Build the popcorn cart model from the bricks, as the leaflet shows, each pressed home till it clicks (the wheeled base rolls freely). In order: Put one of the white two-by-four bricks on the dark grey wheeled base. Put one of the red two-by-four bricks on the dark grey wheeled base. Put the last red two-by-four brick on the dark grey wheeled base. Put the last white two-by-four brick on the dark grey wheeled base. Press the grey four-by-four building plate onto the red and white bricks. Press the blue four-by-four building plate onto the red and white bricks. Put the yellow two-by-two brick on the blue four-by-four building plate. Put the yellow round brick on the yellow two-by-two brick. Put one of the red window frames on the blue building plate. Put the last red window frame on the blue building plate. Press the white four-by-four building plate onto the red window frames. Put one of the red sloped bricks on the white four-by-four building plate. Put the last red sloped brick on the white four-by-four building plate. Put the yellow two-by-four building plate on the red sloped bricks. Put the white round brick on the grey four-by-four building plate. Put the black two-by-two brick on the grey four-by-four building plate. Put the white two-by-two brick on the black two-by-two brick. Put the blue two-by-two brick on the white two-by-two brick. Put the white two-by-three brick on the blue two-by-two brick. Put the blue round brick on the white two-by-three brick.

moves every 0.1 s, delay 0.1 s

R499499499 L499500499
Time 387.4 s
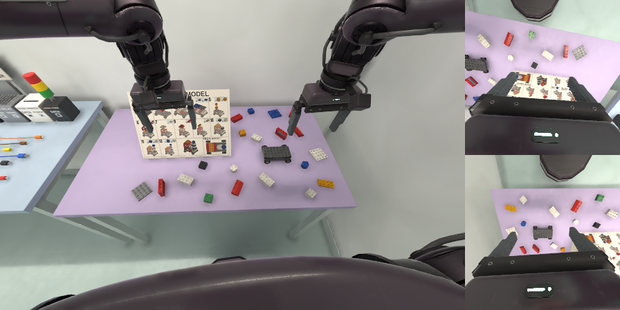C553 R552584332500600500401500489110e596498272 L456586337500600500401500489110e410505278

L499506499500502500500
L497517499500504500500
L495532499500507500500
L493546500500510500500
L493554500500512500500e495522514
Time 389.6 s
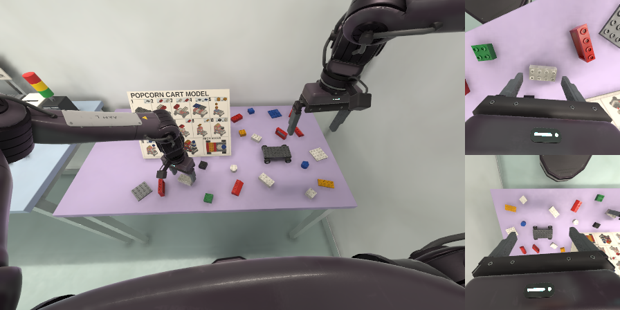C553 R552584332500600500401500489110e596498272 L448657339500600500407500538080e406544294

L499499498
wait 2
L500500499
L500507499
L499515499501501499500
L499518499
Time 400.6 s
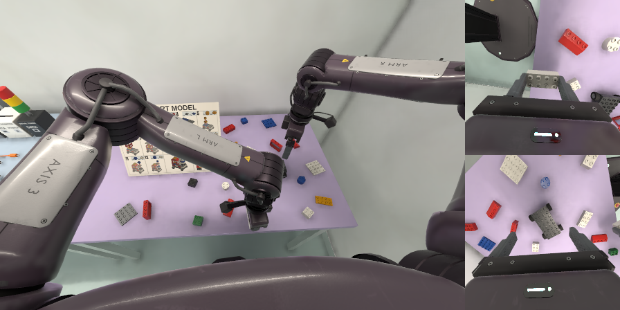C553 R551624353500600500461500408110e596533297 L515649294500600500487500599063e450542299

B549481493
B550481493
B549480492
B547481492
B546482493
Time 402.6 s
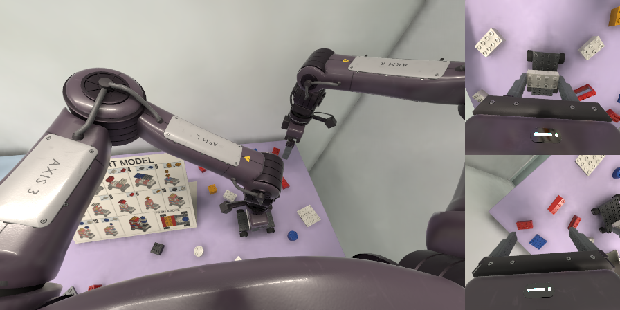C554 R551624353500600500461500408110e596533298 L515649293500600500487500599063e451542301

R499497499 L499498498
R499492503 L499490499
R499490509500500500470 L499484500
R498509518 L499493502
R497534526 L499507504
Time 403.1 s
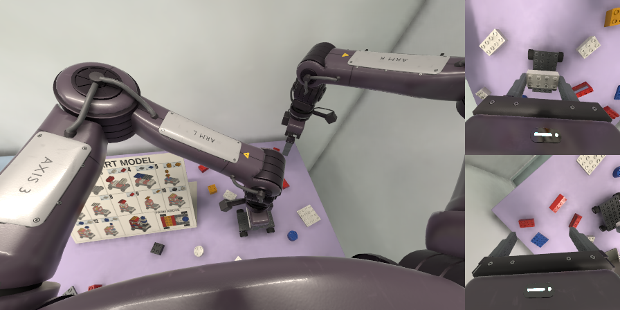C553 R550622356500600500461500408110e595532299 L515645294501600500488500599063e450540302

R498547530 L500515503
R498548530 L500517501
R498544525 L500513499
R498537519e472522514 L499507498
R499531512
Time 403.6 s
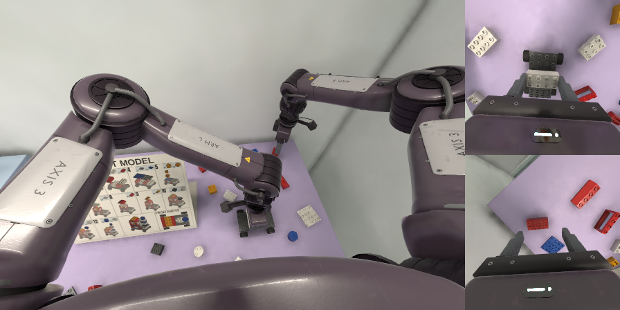C554 R550646371500600499461499408080e581544309 L515652295500600500487500599063e451544301

R499525506 L499500498
R500518501
R500510499
R499503499
hold
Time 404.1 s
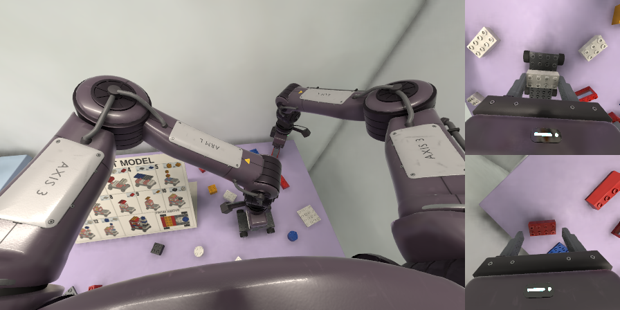C554 R550657374500600500461500408080e575552312 L515653295500600500487500599063e452545302

hold
hold
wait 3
L499503500
L498506500
L498505499
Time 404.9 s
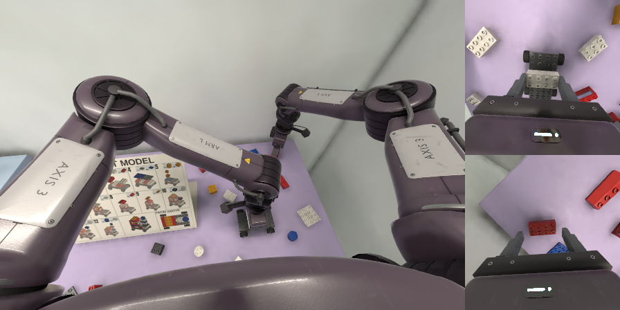C554 R550657374500600500461500408080e575552312 L515653295500600500487500599063e452545302

L499504498
L499504499
L499504499
L500505499
L499507499
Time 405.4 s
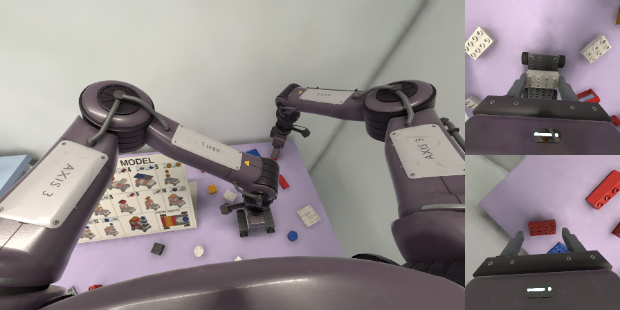C554 R550657374500600500461500408080e575552312 L514656295500600500487500599063e452547302

L498511499
L498514498
L497514498
R500500500
hold
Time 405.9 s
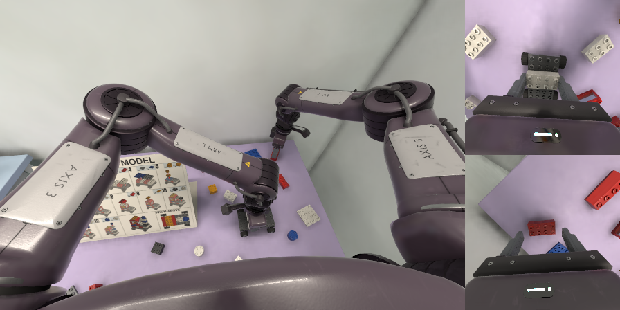C553 R550657374500600500461500408080e575552313 L515658295501600500487500599063e453548302

hold
R499507499 L497504499
R499516500 L497501499500500501512
R500518500 L498500499
R500514499
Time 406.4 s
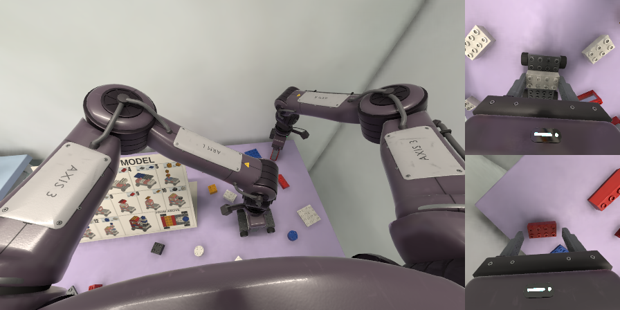C553 R550661374500600500461500408080e573555313 L515658295501600500487500599063e452548302

R499507498
hold
hold
R500499498500499500470
hold
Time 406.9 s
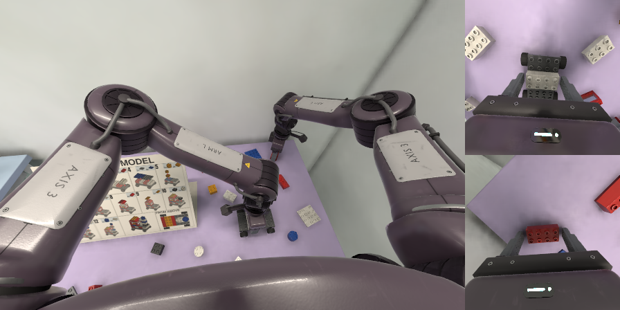C554 R550665374500600500461500408080e572557312 L514658295500600500487500599075e453548302

hold
hold
hold
hold
hold
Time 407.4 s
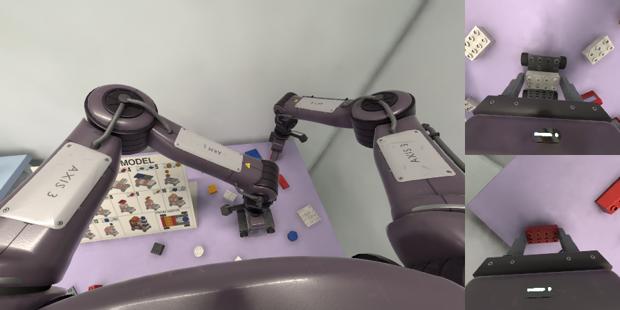C554 R550665374500600500462500408063e572557312 L514658295500600500487500599075e453548302

hold
R499487498 L497488501500501500500e496489500
R498475496 L494478506500504500505e491481500
R495466485501498499500 L483479521500510500500e483480500
R491464471500495499500 L472486535500516500500e475481500
R486472457499492500500 L466493544500519500500e474484499
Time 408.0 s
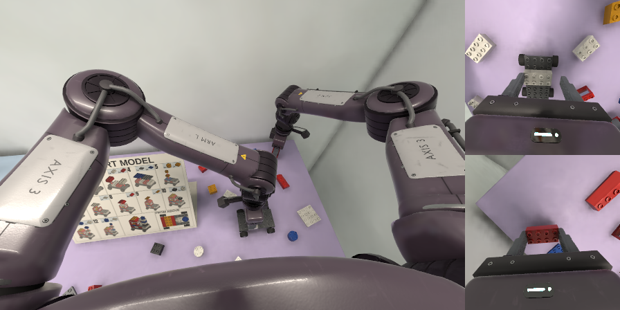C554 R549656372500600501463501407062e577551311 L511651299500600500495500600077e449541302

R482484448499490500500 L464498546500521500500e478487498
R482492443499489500500 L463500547500522500500e482490498
R482493442499489500500 L463501548500522500500e486492498
R481494442500489500500e512493492 L463501548500522500500e484501499
R481494442500489500500 L462500548501522500500e481513501
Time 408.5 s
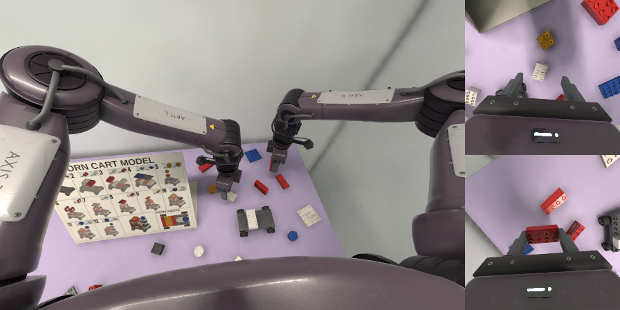C554 R540647345500600500480500402062e592543304 L492650325500600499534501594080e438534301

R481493443499489500500 L463501546501521500500e483519502
R481493443499489500500 L465502544500520500500e489521502
R482494444499490500500 L469502539500518500500e497518502
R483495446499490500500 L473504533501516500500e501516502
R485496453499491500500 L482509522501511500500e505519502
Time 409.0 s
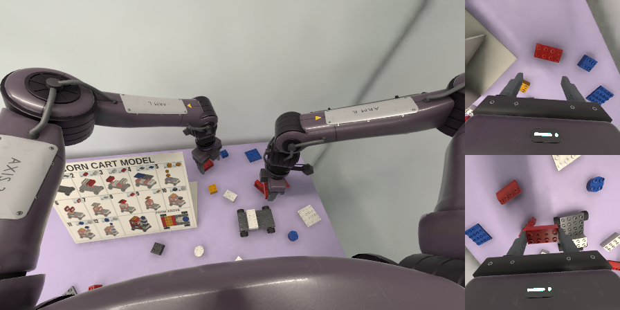C554 R530643314500600500500500400062e594540302 L473651350500600499567500575080e430542301

R487499460500492500500 L490514511501506500500e504521502
R491506472500495500500 L496513504e504517501
R494513484499497500500 L498509500
R497513493 L500505499500500500500
R499509498
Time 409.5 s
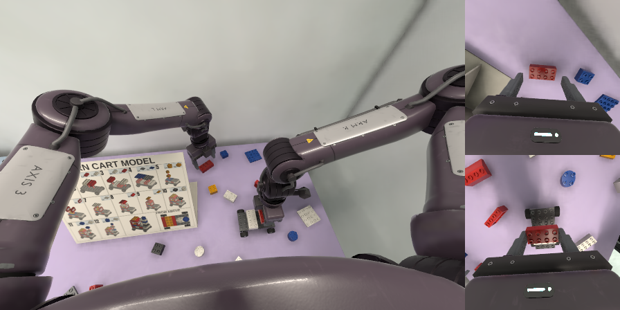C553 R525646296500600500513500401062e588542306 L468657357500600500575500567080e431551302

R500504499
L499499498
hold
hold
R499507500
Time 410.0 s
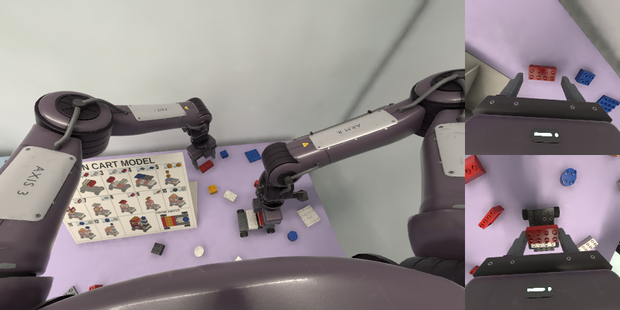C554 R524649296500600499513499401062e588544307 L468658357500600500575500567080e431551302

R499515500501501500500
R499515499
R498510498
hold
R499501499
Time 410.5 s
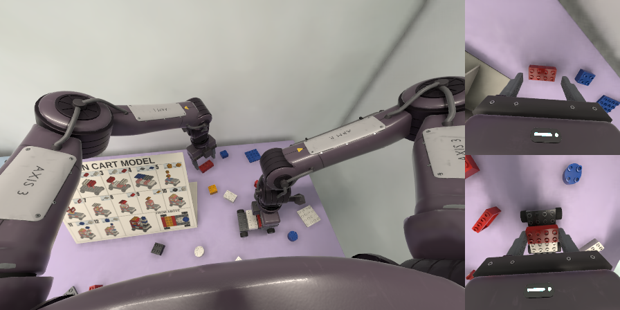C554 R524655296500600500512500401062e586548308 L468658357500600500575500567080e431551302

hold
hold
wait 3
R499501499
R499502499
R498503499
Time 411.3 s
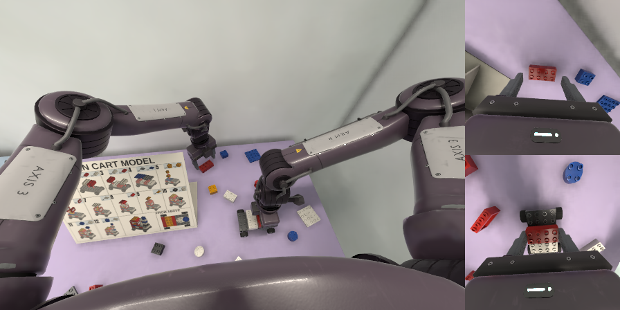C554 R524655296500600500512500401062e586549308 L468658357500600500575500567080e431551302

R497503499
R498505499
R499507499
R500510499
R501512499
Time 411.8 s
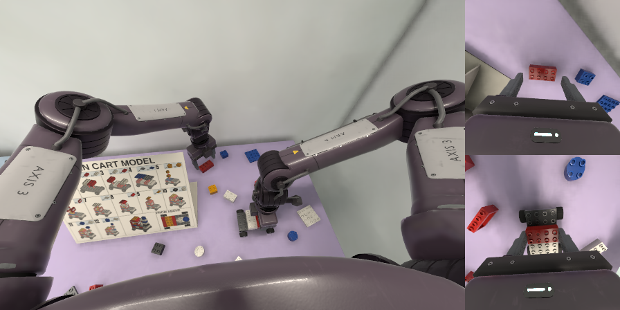C553 R523657296500600500512500401062e585550309 L468658357500600500575500567080e432551303

R502511499
R502510499
hold
hold
R502505499 L500508499
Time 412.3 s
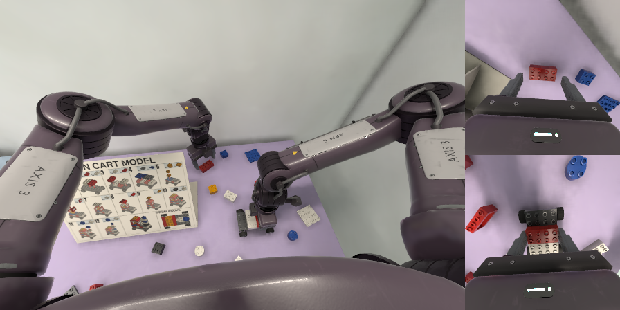C553 R523658297500600500512500401062e585551309 L468658358500600500575500567080e432551303

R502501499499500500512 L500516500500501500500
R501500499 L500517500
L500513499
L499507498
hold
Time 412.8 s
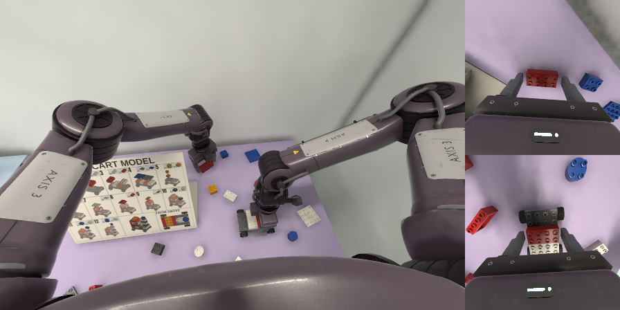C554 R523658296500600499512499401074e585550308 L468665357500600500575500566080e434556302

hold
L500499499500500500470
R499499499
L499500498
hold
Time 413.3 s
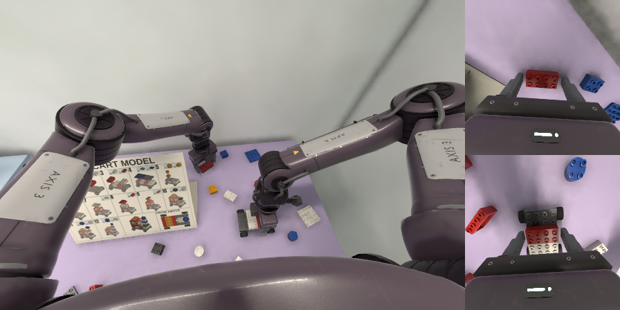C554 R523658296500600499512499401074e585550308 L468666357500600500575500566080e434556302

hold
hold
hold
hold
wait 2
R498488500501499499500 L500488499
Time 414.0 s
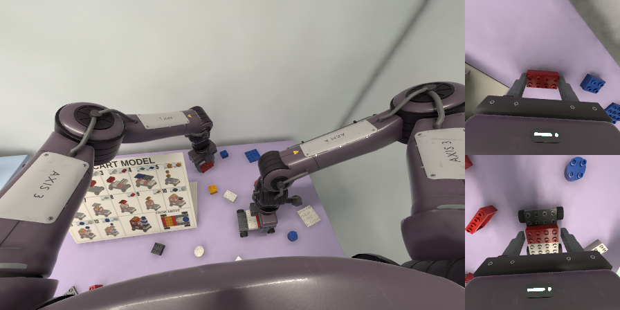C554 R523658296500600499512499401074e585550308 L468666357500600500575500566063e434556302

R495476501501496499505 L500475499500498500500
R484467507500486500500e488476503 L500459498500492500500
R472463513500476500500 L501449497500486500500
R465463517500470500500 L502444498500477500500
R464469518500468500500 L504445498500469500500
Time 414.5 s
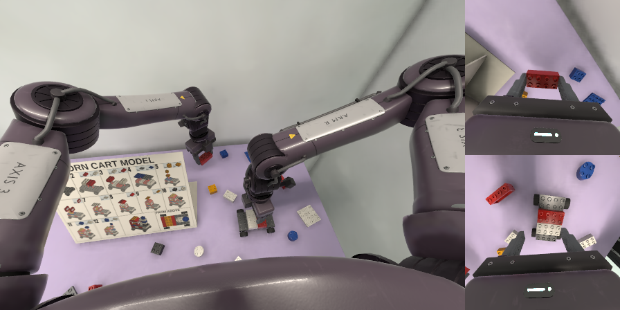C554 R514642300500600500538500407080e580540310 L468646357500600500564500577063e429547302

R467476517500471500500 L505448498499467500500e500479497
R473482514500476500500 L505453498499468500500e505473496
R482494509500484500500 L505459497499471500500e508471495
R490506504500491500500 L504465497500475500500e508475495
R496510501500496500500 L503472498500480500500e507480495
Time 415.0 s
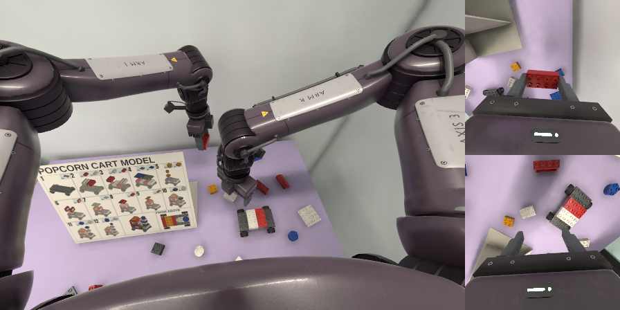C554 R500633308500600500574499432079e567532312 L471620357500600500511500599063e427532299

R499508500 L502478499500484500500e508484496
R500505499 L502485499500489500500
L501491498500494500500
hold
hold
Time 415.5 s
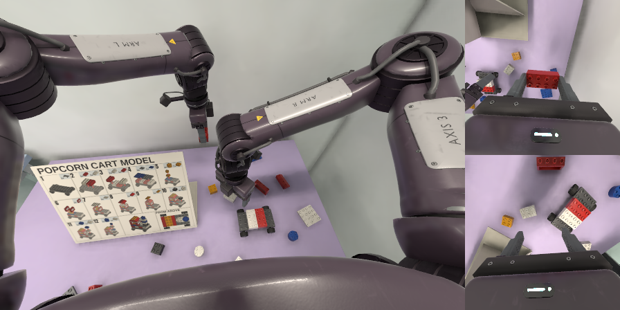C554 R500636308500600500575499434079e565534312 L472611356500600500488500599063e429524297

hold
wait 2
B494498500
B483494500
B471490500
R502497495 B461486500
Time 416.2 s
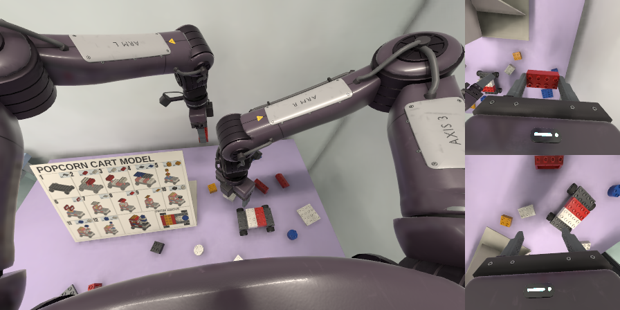C554 R500637307501600499575499434079e566534310 L472612356501600500488500599063e430524295

L503496495 B452483501
B446480501
B442479500
B440479500
B441479501
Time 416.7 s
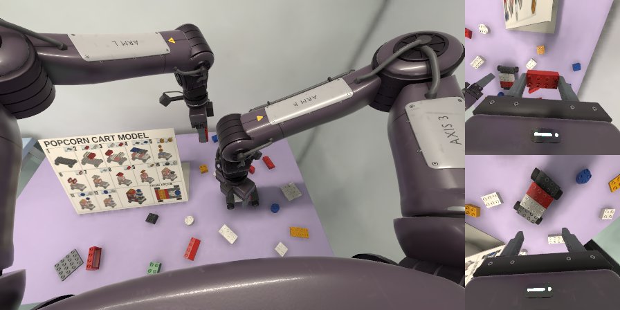C554 R500636308500600500575500434079e565534312 L472611356500600500488500599063e429524297

B445480501
L499500499 B450482501
B457485500
B467488500
B478492500
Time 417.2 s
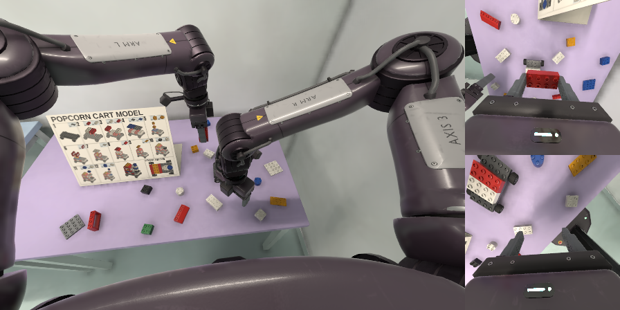C553 R499636309500600500575500434079e565534314 L472611357500600500488500599063e429524298

B489496500
hold
hold
hold
hold
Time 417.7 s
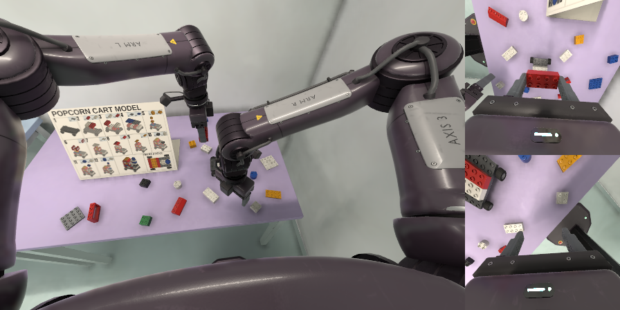C554 R500637309500600500575499434079e565534312 L472612357500600500488500599063e429524297

hold
hold
hold
hold
L501512499
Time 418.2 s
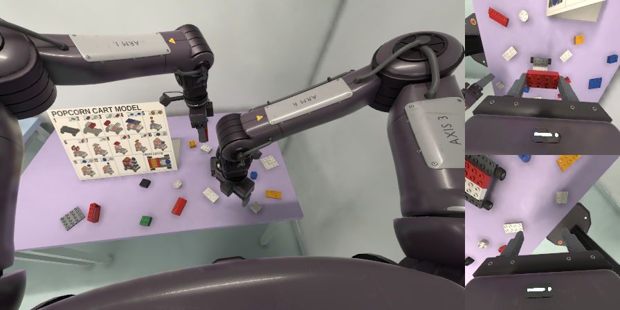C553 R500636308500600500575500434079e565534313 L472611357500600500488500599063e429524297

L504526497
L506541496
L507551497
L507551498
L507545498
